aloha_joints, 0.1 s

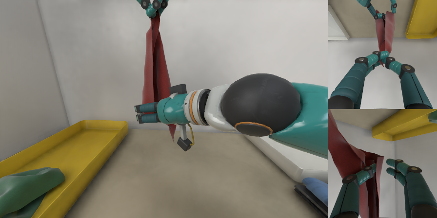R joints 51 35 -54 115 11 -40 -43, 498 82 207, 64 72 -26, -74 67 1, 18, tips 0 -18 145, 12 17 147, -12 17 147. L joints 147 51 -113 94 117 -63 -33, 515 65 442, 46 -8 -88, 9 99 -4, 0, tips 0 4 144, 12 7 143, -12 -7 147. Torso joints 483. Base. Head 6 17. Camera 201 9 304, 95 10 -29, 10 -99 0
[2.558, 0.899, -1.972, 1.638, 2.038, -1.095, -0.571, 0.00, 0.000, 0.004, 0.144, 0.012, 0.007, 0.143, -0.012, -0.007, 0.147, 0.897, 0.608, -0.949, 2.003, 0.195, -0.693, -0.753, 0.14, 0.000, -0.018, 0.145, 0.012, 0.017, 0.147, -0.012, 0.017, 0.147, 0.483, 0.000, 0.000, 0.000, 0.101, 0.299]

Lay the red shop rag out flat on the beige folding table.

[2.558, 0.899, -1.972, 1.638, 2.038, -1.095, -0.571, 0.00, 0.000, -0.023, 0.126, 0.012, 0.020, 0.134, -0.012, 0.018, 0.134, 0.898, 0.612, -0.949, 1.997, 0.198, -0.684, -0.754, 0.10, 0.000, -0.014, 0.145, 0.012, 0.011, 0.147, -0.012, 0.011, 0.147, 0.483, 0.000, 0.000, 0.000, 0.100, 0.299]
